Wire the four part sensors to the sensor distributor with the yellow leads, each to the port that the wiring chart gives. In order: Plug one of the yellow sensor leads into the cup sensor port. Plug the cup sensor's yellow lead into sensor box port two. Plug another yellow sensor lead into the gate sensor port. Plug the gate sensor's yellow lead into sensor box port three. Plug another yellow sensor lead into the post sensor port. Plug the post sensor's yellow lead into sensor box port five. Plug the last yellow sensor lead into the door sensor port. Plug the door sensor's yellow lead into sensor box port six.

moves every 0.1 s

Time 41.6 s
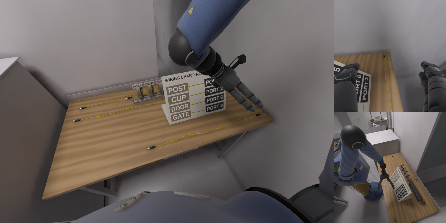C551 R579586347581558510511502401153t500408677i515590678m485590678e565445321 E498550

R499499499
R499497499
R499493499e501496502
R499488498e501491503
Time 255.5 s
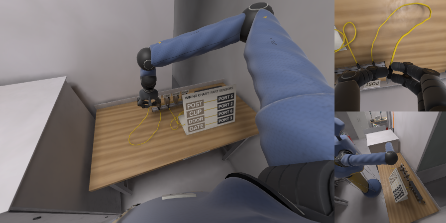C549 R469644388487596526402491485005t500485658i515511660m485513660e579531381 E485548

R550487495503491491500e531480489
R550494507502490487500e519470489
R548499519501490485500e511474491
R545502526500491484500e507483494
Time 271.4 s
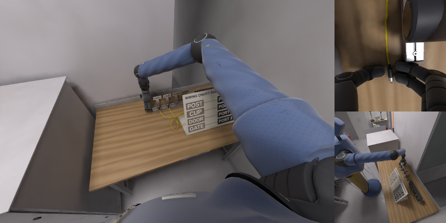C549 R455693430500600500514500401024t500476658i515522660m485522660e540554385 E485548

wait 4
Ri500501501
Rt500505501i500496501m500496501
hold
Ri500495500m500495500
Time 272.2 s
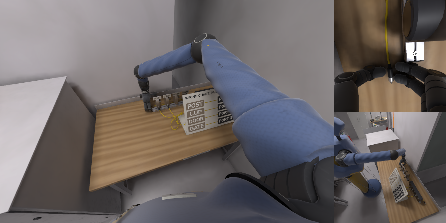C549 R455693431500600500514500401018t500480659i515520660m485520660e540555385 E485548

Rt500503500i500495500m500495500
Rt500503500i500495500m500495500
R500500498t500503500i500495500m500495500
Rt500498500i500495500m500501500
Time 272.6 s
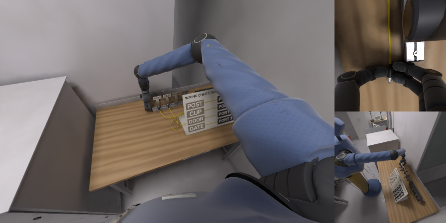C549 R455693431500600500514500401009t500483659i515514660m485515660e540555385 E485548

Ri500495500m500501500
Ri500495500
Rt500501500i500501500
Rt500505499i500499499m500497499
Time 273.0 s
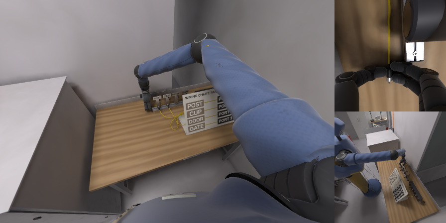C549 R455693430500600500514500401009t500481658i515509660m485515660e540555385 E485548

Rt500508497i500497498m500495498
Rt500509496i500494497m500493497
Rt500508496i500493497m500493497
Rt500508496m500493497
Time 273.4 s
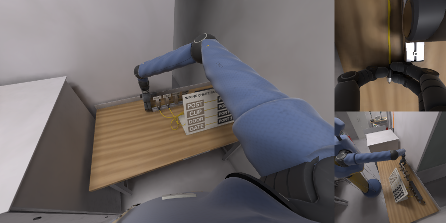C549 R455693430500600500514500401005t500484658i515510659m485514659e540555385 E485548

R500500499m500493497
Ri500493497
hold
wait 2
R499490499
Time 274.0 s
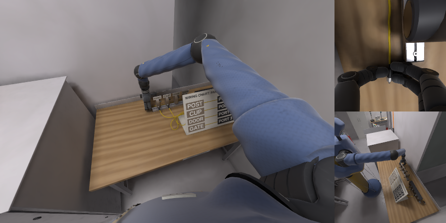C549 R455693431500600500514500401005t500484658i515509660m485514659e540555385 E485548

R498481500
R497473501
R497470501
R494469500502500502500
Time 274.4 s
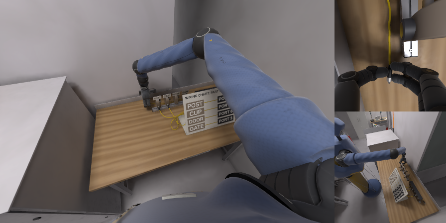C549 R454683431500600500514500401005t500484658i515509660m485514659e541549385 E485548

R489469498504500503500
R483463496507501505500
R477458493509501507500e512478499
R474453492510500508500e513476498
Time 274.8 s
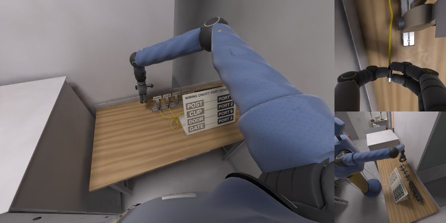C550 R447668430492599510513511401005t500484658i515509660m485514659e547540384 E485548

R473453490511500509500e514477497
R473454489511500509500
R472453490511500509500
R471455490510500509500
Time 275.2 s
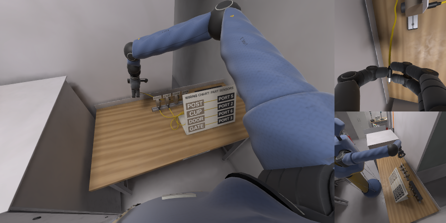C549 R435647427480594527510529405005t500484658i515509660m485514659e552528383 E485548

R469456488509500509500
R467457487508501508500e496485497
R466458486508500508500e491485497
R464461485507500507500e489485496
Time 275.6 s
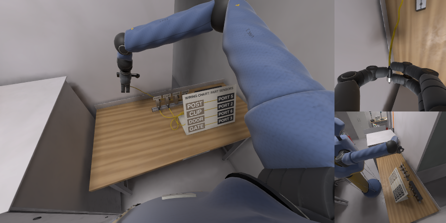C549 R421629422469587538505542409005t500484658i515509660m485514659e551521381 E485548

R463462484505500507500e485488496
R461465483504500506500e482489496
R460466483503500506500e479490496
R459468481502499505500e478492496
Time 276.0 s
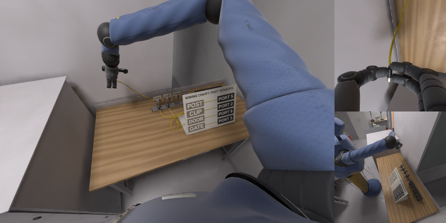C549 R404613416461581544501548412005t500484658i515509660m485514659e542514379 E485548

R458470480501499505500e474492495
R457471479500500504500
R457472478498499504500
R458474475498499504500
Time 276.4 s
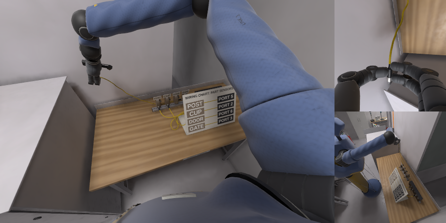C549 R386601407456579543499547412005t500484658i515509660m485514659e530510376 E485548

R460474473498499503500e470493491
R463474469497499503500e472490490
R466473464497499503500
R471473461497499503500
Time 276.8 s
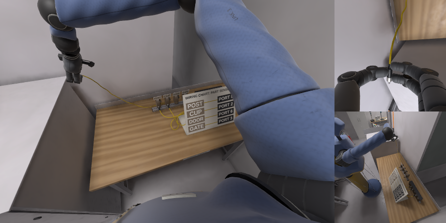C549 R370590394452578539498543410005t500484658i515509660m485514659e518505372 E485548

R476474457497499503500
R483476454497499503500
R488477451496499502500e488489491
R494478450496500502500e491487491
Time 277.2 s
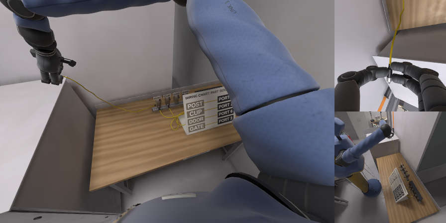C549 R362580374448578534497538408005t500484658i515509660m485514659e512500368 E485548

R498480449496500502500e494488492
R503481448496499501500
R507483448496499500500
R512485449496500500500
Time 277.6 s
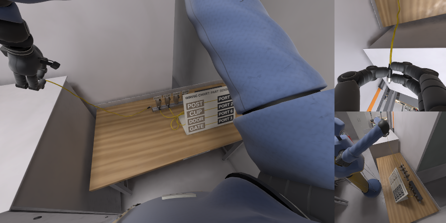C549 R363571352446579530497533406005t500484658i515509660m485514659e510494364 E485548

R516488451496500500500
R523492458497500500500e509490498
R527498468497500500500e513492500
R518500482498500499500e509498502
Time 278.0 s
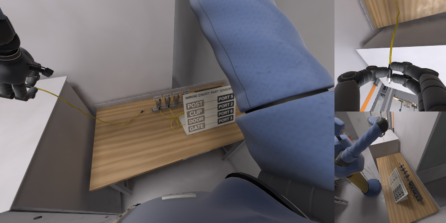C549 R373568334445579527496529405005t500484658i515509660m485514659e513489363 E485548

R506500494499500499500
hold
hold
hold
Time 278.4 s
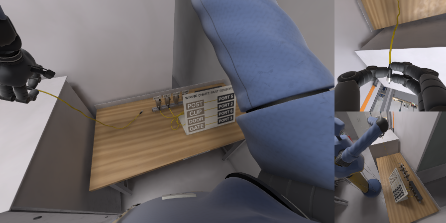C549 R374569333446580526496528404005t500484658i515509660m485514659e514489363 E485548

R500499498
R501499497
hold
hold
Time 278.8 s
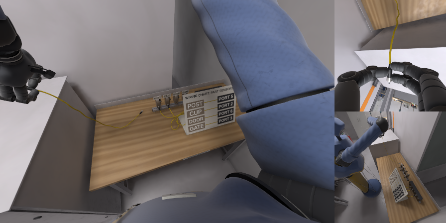C549 R375569333446580526496528404005t500484658i515509660m485514659e514488363 E485548

hold
R517507500500501499500
R536516503501502498500
R544521510501502498500
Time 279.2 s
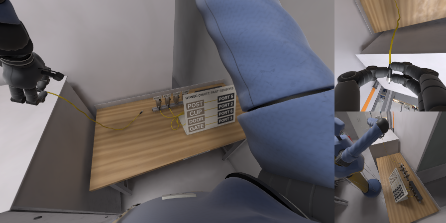C549 R383572334448581528495529405005t500484658i515509660m485514659e519489365 E485548

R543523517501503498500e533511514
R542524521501504498500e534511513
R541524521501504498500e534513513
R540524521500505498500e534516513
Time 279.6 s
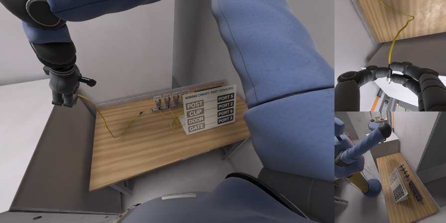C549 R401583343450581531491531405005t500484658i515509660m485514659e534494371 E485548

R540524521500507498500e534516512
R540523522499508499500e535517510
R541523522499509500500e537516509
R541523523498511500500
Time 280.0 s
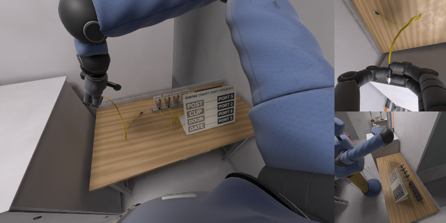C549 R419594353454582536480530407005t500484658i515509660m485514659e549501375 E485548

R540524523497512500500
R538524523497512501500
R538525523497513501500e537521506
R538526523496514501500e534519503
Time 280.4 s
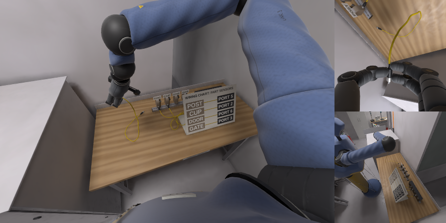C549 R437605365460583539462524411005t500484658i515509660m485514659e564509378 E485548

R538526523495516500500e532516502
R538526523495517500500e528502497
R538525523495517500500e527498495
R540520523494517499500e530506496
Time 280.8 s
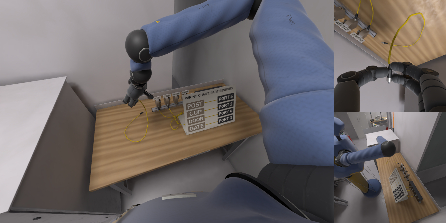C549 R454617376469585542441517421005t500484658i515509660m485514659e576512377 E485548

R542516524494517498500e531511497
R544510525495517497500e526495492
R545506525496517496500e521482489
R543506524494516496500e524491490
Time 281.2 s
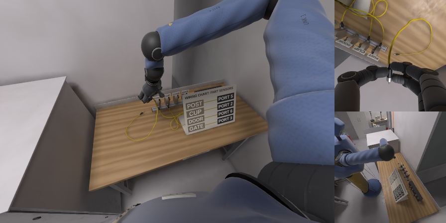C549 R474623387482590541423513437005t500484658i515509660m485514659e587510373 E485548

R542510524491515495500e528506494
R541517525488513495500e527514496
R538521524486512496500
R535525522485510496500
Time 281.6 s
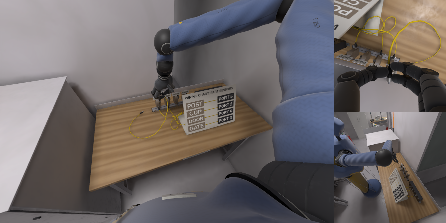C549 R492630398494596527412508452005t500484658i515509660m485514659e599514371 E485548

R531526521484509496500
R528528519483508497500
R527529519484507497500e502521505
R528532519484507496500e496521507
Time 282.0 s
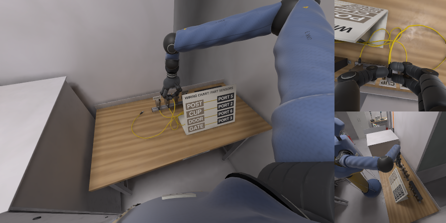C549 R506643406500600502408501462005t500484658i515509660m485514659e602523372 E485548

R527534518483507496500e491524509
R526538518484505497500e485528511
R523541517486503498500e484530511
R515541510492499501500e489529508
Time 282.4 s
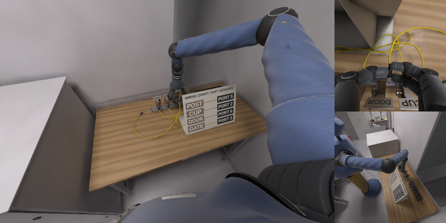C549 R517660414503597477405496470005t500484658i515509660m485514659e597535376 E485548

R508539504498496503500e498526504
R503534499507495503500e510520499
R502528498513495502500e521520495
R502518498515497501500
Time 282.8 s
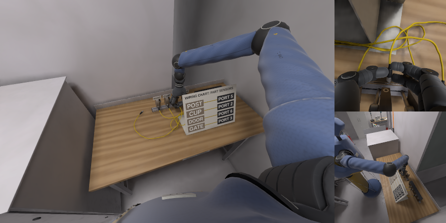C549 R520677416501598482407494463005t500484658i515509660m485514659e601544376 E485548

R501510499514500500500
hold
R499499498503500500500
R499498499
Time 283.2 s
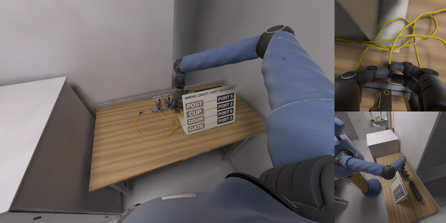C549 R520680416501600495407499463005t500484658i515509660m485514659e605545375 E485548

hold
hold
hold
R499497499
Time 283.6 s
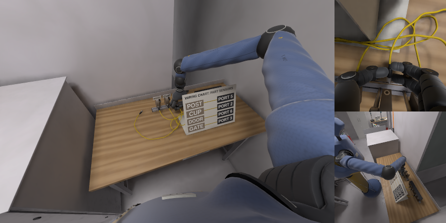C549 R520680416501600495407499463005t500484658i515509660m485514659e605545374 E485548

hold
hold
hold
hold
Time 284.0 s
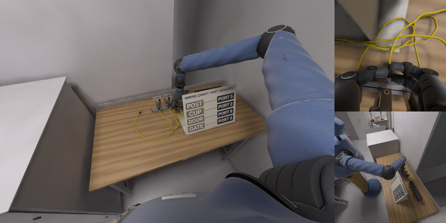C549 R520680416501600495407499463005t500484658i515509660m485514659e605545375 E485548

hold
hold
hold
hold
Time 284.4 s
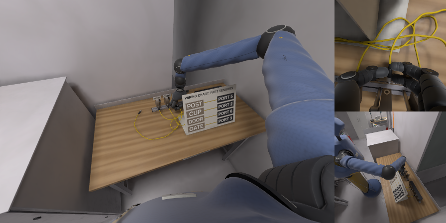C549 R520680416501600495407499463005t500484658i515509660m485514659e605545374 E485548

hold
R499498499
R498498500t500512494i500490495m500490496
R498498502500502500500t500513492i500489493m500488494
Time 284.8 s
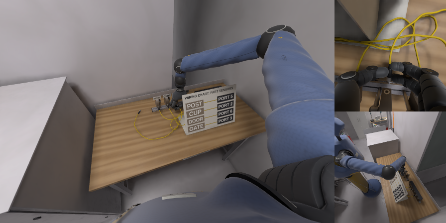C549 R520680417501600495407499463005t500485658i515509660m485514660e605545375 E485548

R498499503500503500500t500514492i500488493
R498499504500503500500m500488494
R497498504500503500500
R497498504501503500500
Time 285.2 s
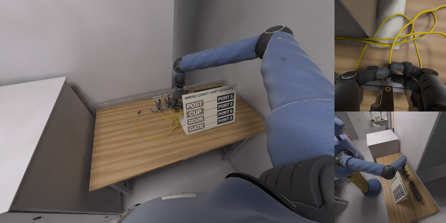C549 R519680419501600494406499467004t500485658i515509660m485513660e604546375 E485548

R497498503501502499500
R498498504
R497498504500501500500
R498499504
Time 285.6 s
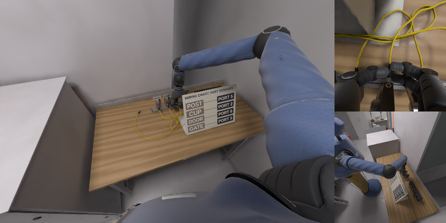C549 R519680421501600495405500469003t500485658i515509660m485513660e602546376 E485548

R498498504t500511494i500490495m500490495
R498497503t500509495i500492496m500492496
R498497502t500508496i500493497m500493497
hold
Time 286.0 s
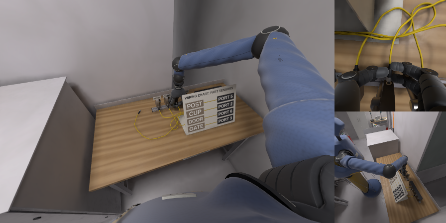C549 R518679423501600495405499469004t500485659i515509660m485513660e601546376 E485548

hold
R499497501t500510495i500492496m500491496
R499497502
R499497503t500511494i500491495m500490495
